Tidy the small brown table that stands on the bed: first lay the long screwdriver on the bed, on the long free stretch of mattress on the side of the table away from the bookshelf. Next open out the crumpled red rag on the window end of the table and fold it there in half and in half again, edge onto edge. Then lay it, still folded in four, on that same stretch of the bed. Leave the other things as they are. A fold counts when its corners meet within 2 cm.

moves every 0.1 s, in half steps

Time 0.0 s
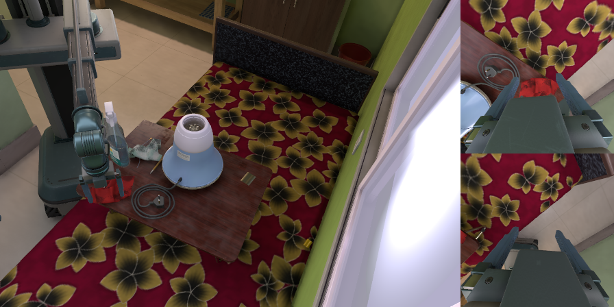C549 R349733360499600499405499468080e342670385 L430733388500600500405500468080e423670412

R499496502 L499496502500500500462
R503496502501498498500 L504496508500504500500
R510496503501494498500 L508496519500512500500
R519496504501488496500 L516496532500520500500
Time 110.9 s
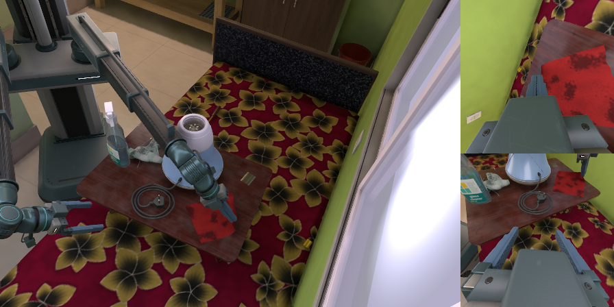C549 R425738374563562546558501419080e375699368 L531750384556582485417555489000e482699414

L508494503520524493500
L506492502522524491500
L504492501523526493500
L506494502522526494500
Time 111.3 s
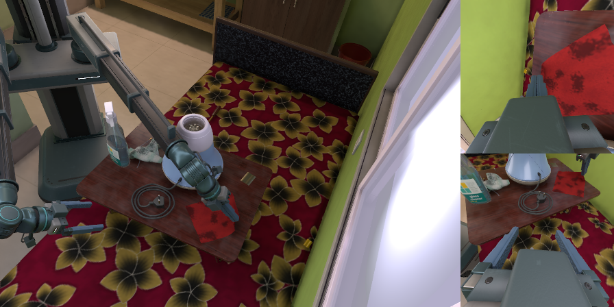C549 R425738374563562546558501419080e375699368 L533750384557581488420559515000e482699413

L508494503522524494500
L508494503522524494500
L506494502522524494500
L506492502522524494500
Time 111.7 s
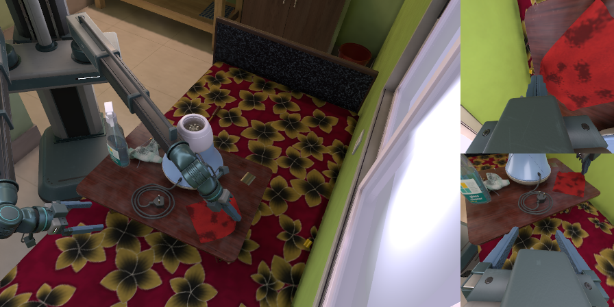C549 R425738374563562546558501419080e375699368 L534750385558581491428557539000e484699411

L507492500522524494500
L506492502522526494500
L506494502521526496500
L508494503521524496500
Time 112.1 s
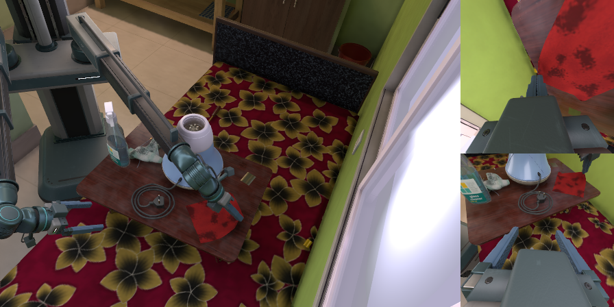C549 R425738374563562546558501419080e375699368 L536749385560580493439551561000e485699410

L506492502521520496500
L503492502515516496500
L502494501510510497500
hold
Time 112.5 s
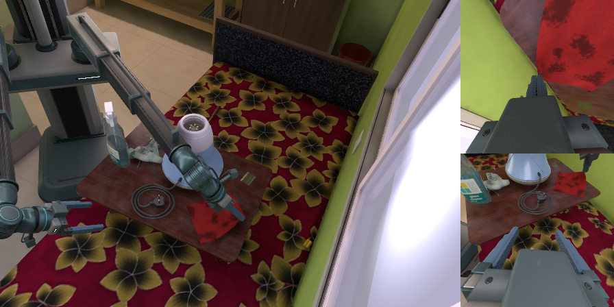C549 R425738374563562546558501419080e375699368 L537749385560580495448544574000e485699409

hold
hold
hold
R499502502e501508498 L499502502e500508500
R499518502e500522500 L499516502e500522500
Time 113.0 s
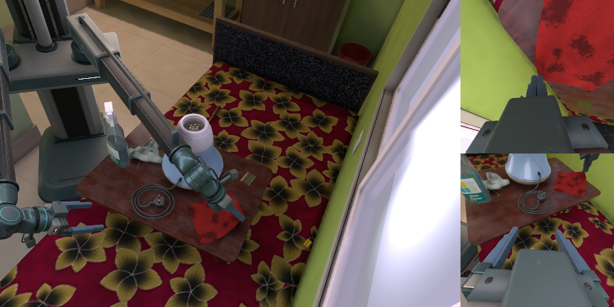C549 R425739374563562546558500419080e375699368 L537750385561579495449544574000e485699409

R500530500e500536497 L499530502e500536500
R500530500e500536497 L497530500e501536498
R497518500e498524499 L497518500e501524498
hold
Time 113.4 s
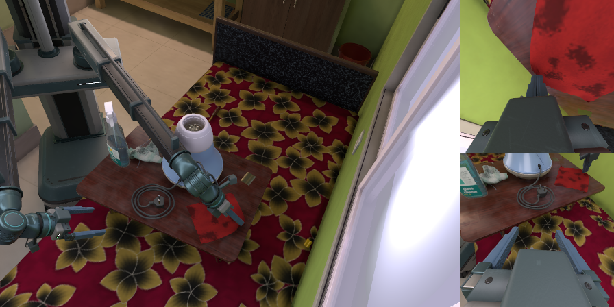C549 R425746373563562546558501419080e375706368 L537756385561579495449544574000e485706409

hold
R499494502
hold
hold
L510488500505508494500
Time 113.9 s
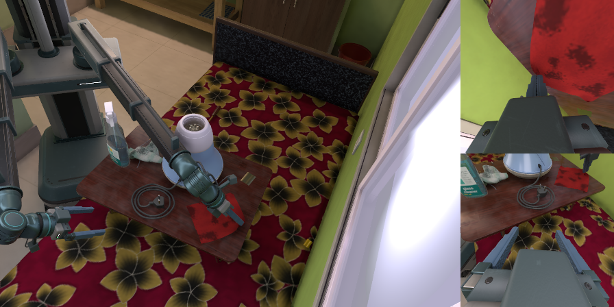C549 R425746374563562546558501419080e375706368 L538756385561579495449544574000e485706409

L520480497510516487500
L521476498512518484500
L518474499512516484500
L511482498507510490500
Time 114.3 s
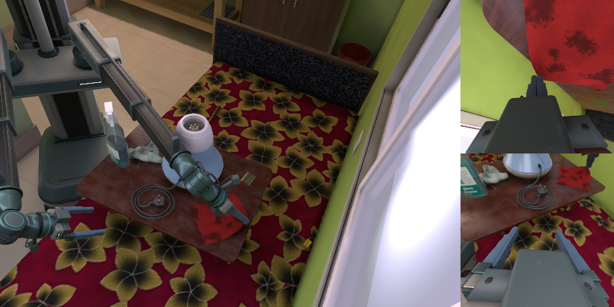C549 R425746374563562546558501419080e375706368 L542752384568573494463541583000e485706409

L503490500
hold
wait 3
R499498502 L499498502
R499508502e500514500 L499508502e500514497
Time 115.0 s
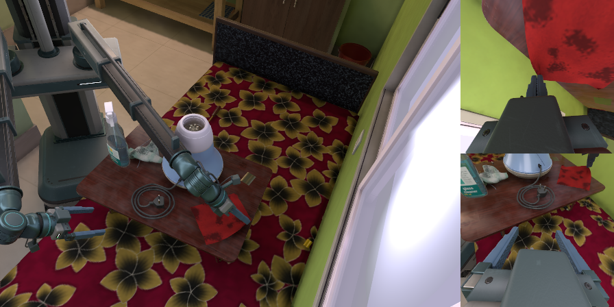C549 R425746374563562546558501419080e375706368 L542752384568573493464541584000e485706409

R499518502e498524499 L499518502e500524497
R499518502e498524499 L500518500e500524497
hold
hold
